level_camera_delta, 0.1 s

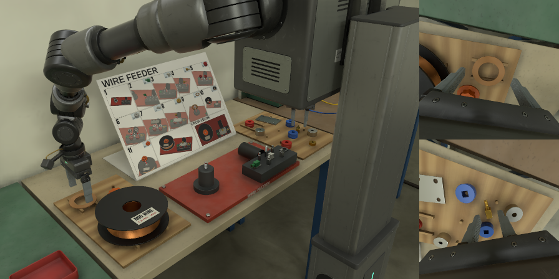R 359 680 1458, 0 100 0, 97 0 -25, 38. L -400 673 980, 0 100 0, -66 0 75, 102. Base. Camera 731, -1 46 89, 100 1 0

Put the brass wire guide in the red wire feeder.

R499502500500500500500 L500500500
